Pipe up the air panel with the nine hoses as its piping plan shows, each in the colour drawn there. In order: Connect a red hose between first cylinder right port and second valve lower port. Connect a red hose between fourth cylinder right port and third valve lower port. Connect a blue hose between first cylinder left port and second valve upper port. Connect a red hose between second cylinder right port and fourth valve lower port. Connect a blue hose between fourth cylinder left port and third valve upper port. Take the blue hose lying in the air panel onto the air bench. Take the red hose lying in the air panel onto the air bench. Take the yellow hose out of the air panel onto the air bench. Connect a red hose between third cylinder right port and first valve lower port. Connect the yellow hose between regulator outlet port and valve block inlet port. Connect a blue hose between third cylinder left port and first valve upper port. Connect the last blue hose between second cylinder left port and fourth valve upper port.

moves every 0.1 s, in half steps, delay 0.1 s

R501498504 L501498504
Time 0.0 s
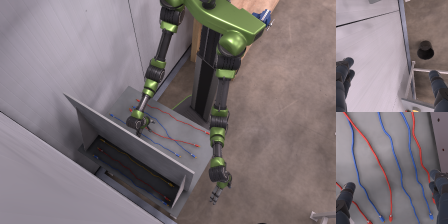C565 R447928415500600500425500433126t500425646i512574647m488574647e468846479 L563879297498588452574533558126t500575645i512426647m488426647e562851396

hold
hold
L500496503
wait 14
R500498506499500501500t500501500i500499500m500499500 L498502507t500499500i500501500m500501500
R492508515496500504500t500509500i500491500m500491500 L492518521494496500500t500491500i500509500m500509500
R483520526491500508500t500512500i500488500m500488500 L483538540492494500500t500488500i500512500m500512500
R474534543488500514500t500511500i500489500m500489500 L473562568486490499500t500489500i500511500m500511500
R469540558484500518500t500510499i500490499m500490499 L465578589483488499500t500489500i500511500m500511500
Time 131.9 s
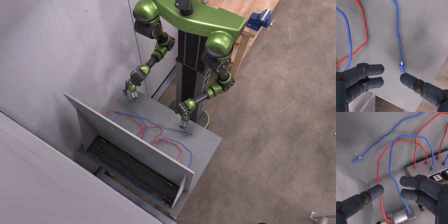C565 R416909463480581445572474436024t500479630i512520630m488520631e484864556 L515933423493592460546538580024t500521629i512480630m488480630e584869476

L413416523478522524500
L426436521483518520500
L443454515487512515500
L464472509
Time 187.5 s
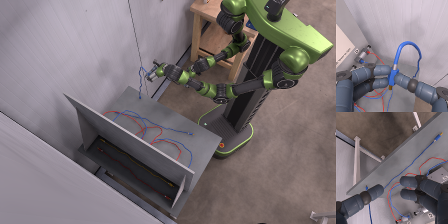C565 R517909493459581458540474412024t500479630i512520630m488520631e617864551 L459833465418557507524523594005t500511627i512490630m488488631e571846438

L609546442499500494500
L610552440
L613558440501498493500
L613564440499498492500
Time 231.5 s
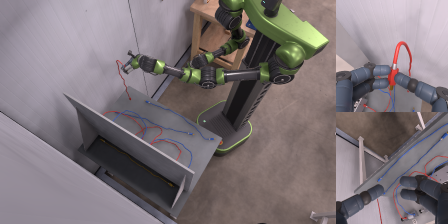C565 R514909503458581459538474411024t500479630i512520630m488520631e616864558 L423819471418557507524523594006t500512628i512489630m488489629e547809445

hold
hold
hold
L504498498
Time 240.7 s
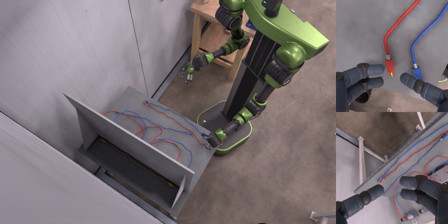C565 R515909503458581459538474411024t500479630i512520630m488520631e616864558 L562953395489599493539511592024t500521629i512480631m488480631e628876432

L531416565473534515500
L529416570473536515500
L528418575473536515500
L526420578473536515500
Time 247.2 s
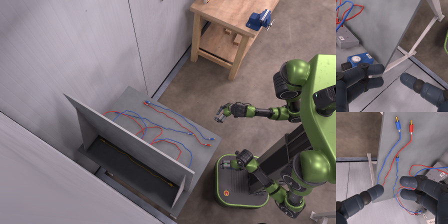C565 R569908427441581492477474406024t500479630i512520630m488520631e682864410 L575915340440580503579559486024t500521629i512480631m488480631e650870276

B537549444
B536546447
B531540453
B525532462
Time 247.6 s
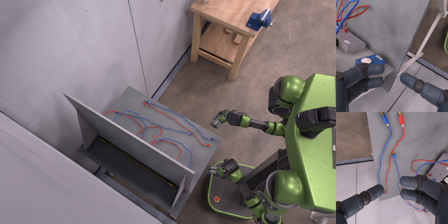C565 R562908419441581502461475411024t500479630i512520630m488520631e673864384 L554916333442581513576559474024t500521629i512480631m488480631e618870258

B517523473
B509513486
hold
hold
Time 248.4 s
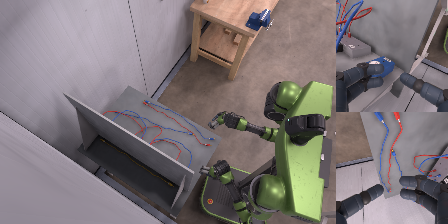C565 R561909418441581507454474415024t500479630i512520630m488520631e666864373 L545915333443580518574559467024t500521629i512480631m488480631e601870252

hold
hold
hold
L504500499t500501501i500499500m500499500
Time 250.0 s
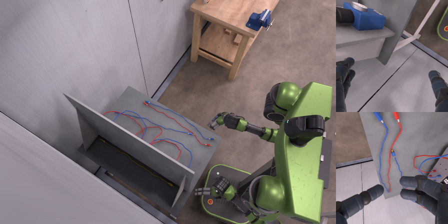C565 R560908417442581507454474415024t500479630i512520630m488520631e666864372 L545914298446584492584553486126t500575645i512427647m488427646e625861248

L438452430493452522500
L436452431493452524500
L436450431493454524500
L434448431496454526500
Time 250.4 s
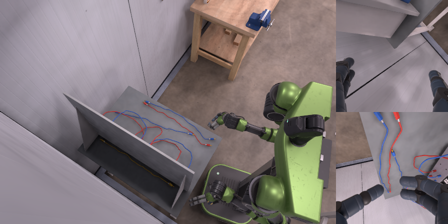C565 R560909417442581507454474415024t500479630i512520630m488520631e666864372 L535906286441577475579562505126t500576646i512427646m488426646e629862259

L428444433500454525500
L424440438506456525500
L410434451513462528500
L398426469520468530500
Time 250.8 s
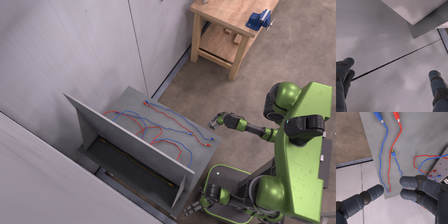C565 R560909417442581507454474415024t500479630i512520630m488520631e666864372 L524898275440569460566571524126t500576646i512427646m488426646e626866271

L391422491524480531500
L389420510526490531500
L395426527525504529500
L401436542525512527500
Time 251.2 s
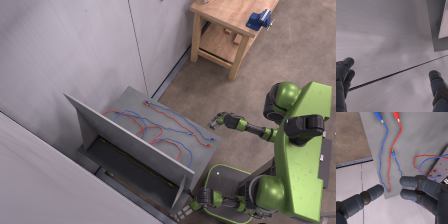C565 R560909417442581507454474415024t500479630i512520630m488520631e666864372 L505884273433563460548577542126t500576646i512427646m488426646e609873280

L404446554524520523500
L404454564525526519500
L404466570524528515500
L402482573525530510500
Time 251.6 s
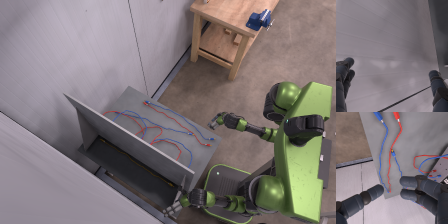C565 R560909417442581507454474415024t500479630i512520630m488520631e666864372 L491877280424559474543577548126t500576646i512427646m488426646e599875281

L403512577527530502500
L408544580529528493500
L421578574530522480500
L437604564528514473500
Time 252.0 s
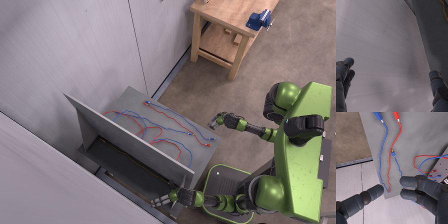C565 R560909417442581507454474415024t500479630i512520630m488520631e666864372 L475877293420560494549571551126t500576646i512427646m488426646e584876282

L459624551529506466500
L475636543526502463500
L490642535526500461500
L500644533526500461500
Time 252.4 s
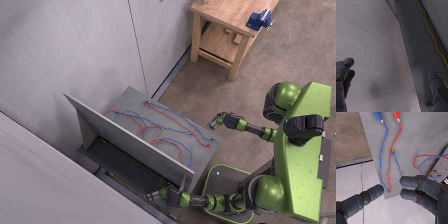C565 R560909417442581507454474415024t500479630i512520630m488520631e666864372 L466895303431572509562553558126t500576646i512427646m488426646e575876283

L509646531526500463500
L515644529526500463500
L518638524525498467500
L521626520522498470500
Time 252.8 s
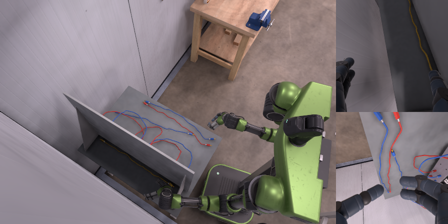C565 R560909417442581507454474415024t500479630i512520630m488520631e666864372 L467919308447583520571530564126t500576646i512427646m488426646e570875283

L520610516519496475500
L521594509516496480500
L518576506512496483500
L517560502509496487500
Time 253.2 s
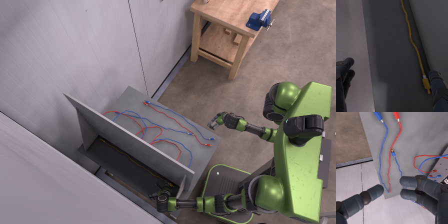C565 R560909417442581507454474415024t500479630i512520630m488520631e666864372 L470938311460587529573512567126t500576646i512427646m488426646e565874282

L512544499506496490500
L510532498
L508518498501498496500
hold
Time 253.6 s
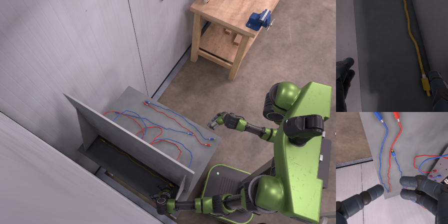C565 R560909417442581507454474415024t500479630i512520630m488520631e666864372 L472947311464588531572505569126t500576646i512427646m488426646e562873282

hold
L502500500
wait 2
L504508507
L505520513502500501500
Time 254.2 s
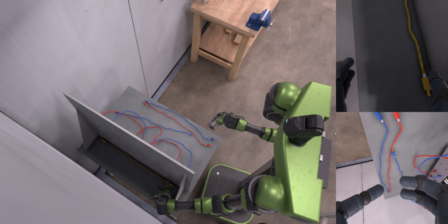C565 R560909417442581507454474415024t500479630i512520630m488520631e666864372 L472948311465588531572504569126t500576646i512427646m488426646e561873282

L508530517
L510534514
L509534510
L506534507
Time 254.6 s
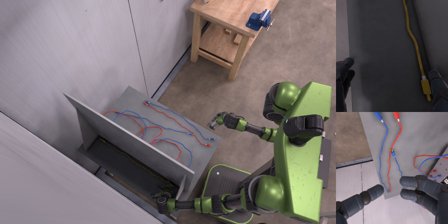C565 R560909417442581507454474415024t500479630i512520630m488520631e666864372 L473952313465588532572503569126t500576646i512427646m488426646e561873282

L503528503
L502522501
hold
hold
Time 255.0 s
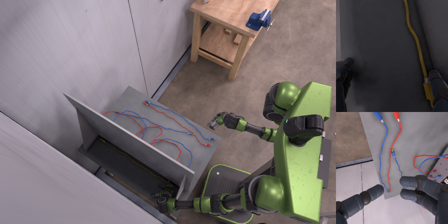C565 R560909417442581507454474415024t500479630i512520630m488520631e666864372 L473957314465588532572503569126t500575646i512427646m488426646e559872283

hold
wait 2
Lt500500499
L504500499
hold
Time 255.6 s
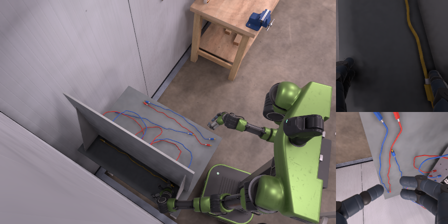C565 R560909417442581507454474415024t500479630i512520630m488520631e666864372 L473958314465588532572503569126t500575646i512427646m488426646e558872283

hold
hold
L501498498t500490500i500509500m500509500
L501498496t500487500i500513500m500513500
L498498492t500487500i500512500m500513500
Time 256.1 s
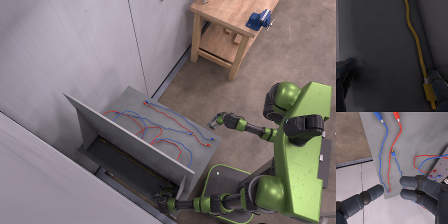C565 R560909417442581507454474415024t500479630i512520630m488520631e666864372 L473958314465588532572504569123t500570645i512432647m488429646e559872283

L497500488t500488500i500511500m500513501
L495500487t500487500i500512500m500514501
L495500487t500487500i500512500m500514501
Lt500488499i500511500m500514501
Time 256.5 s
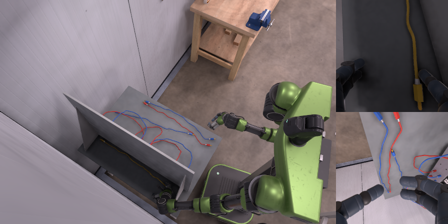C565 R560909417442581507454474415024t500479630i512520630m488520631e666864372 L472958312464588532572504569089t500552645i512449647m488442646e558872282

Lt500492498i500510496m500514501
Lt500494497i500505499m500514498
L502502500501498498500t500496497i500504497m500513497
Lt500485497i500511498m500511501
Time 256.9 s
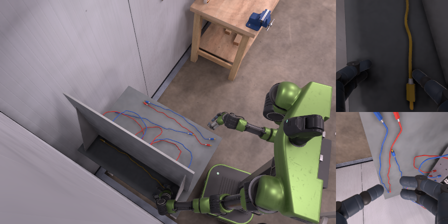C565 R560909417442581507454474415024t500479630i512520630m488520631e666864372 L472957312464588532572504569072t500543643i512457645m488451645e558872282

Lt500473490i500522493m500518501
Lt500502500i500499499m500504499
Lm500503497
Lt500512498i500493495m500501494
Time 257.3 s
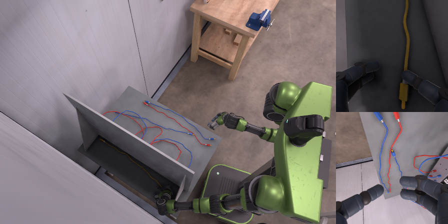C565 R560909417442581507454474415024t500479630i512520630m488520631e666864372 L472957311464588531572504570048t500530639i512468641m488461644e558872282

L502496501499498494500t500495489i500507489m500509487
L504490501498494490500t500491489i500509489m500511488
L508482500496490484500t500490493i500509494m500510492
L515480501497486478500t500491498i500508498m500509498
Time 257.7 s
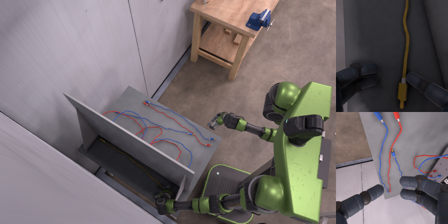C565 R560909417442581507454474415024t500479630i512520630m488520631e666864372 L472957312467589530571502571043t500531631i512471632m488470632e557872282

L521482501496486476500t500494500i500506500m500505500
L527486500498486474500t500495500i500505500m500505500
L530490497498488474500t500498499i500502499m500502499
L530494495498490476500t500492496i500505498m500506498
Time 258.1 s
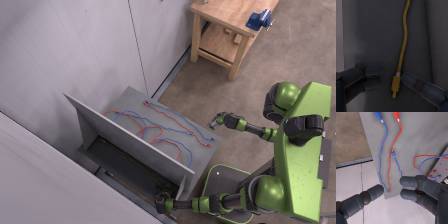C565 R560909417442581507454474415024t500479630i512520630m488520631e666864372 L476955312477594527565494576028t500523630i512478631m488477631e557872282

L528496495497492478500t500498499i500502499m500501499
L522496497497494480500t500495498i500504499m500504499
L516496498498494484500t500502502i500499501m500500501
L512498497497496488500
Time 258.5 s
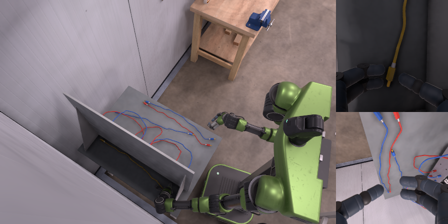C565 R560909417442581507454474415024t500479630i512520630m488520631e666864372 L480954311488596524559487579020t500518628i512482630m488481630e556871282

L508498498
hold
Lt500501500
hold
hold
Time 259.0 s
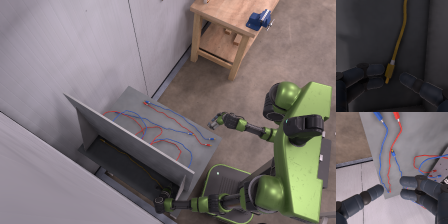C565 R560909417442581507454474415024t500479630i512520630m488520631e666864372 L481954311491597523558486580024t500521629i512480630m488480630e556871282

L502512501500506500500
L503524503500510500500
L503530503500510500500
L502528501
L504522499
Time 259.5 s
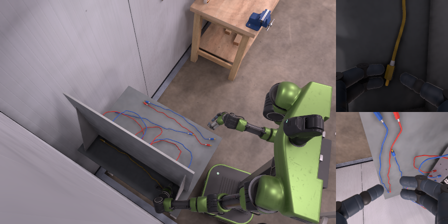C565 R560909417442581507454474415024t500479630i512520630m488520631e666864372 L481957311492597524561486578024t500521629i512480630m488480630e553870283

L502518500500502500500
L502512500
hold
hold
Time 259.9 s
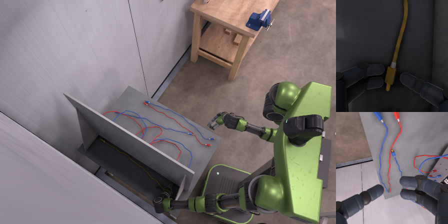C565 R560909417442581507454474415024t500479630i512520630m488520631e666864372 L481961311493597524563486577024t500521629i512480630m488480630e551869283

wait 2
L502504500t500495500i500505500m500505500
L502510500
L502514500t500495500i500505500
L504516501t500495500i500505500m500504501
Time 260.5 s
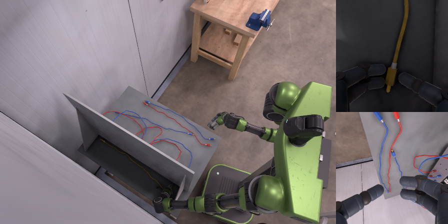C565 R560909417442581507454474415024t500479630i512520630m488520631e666864372 L481961311492597524563486577017t500518629i512483630m488483630e550869283

Lt500495500i500505500
Lt500501500i500505500m500497503
Li500505500
Lt500496498i500502499m500500502
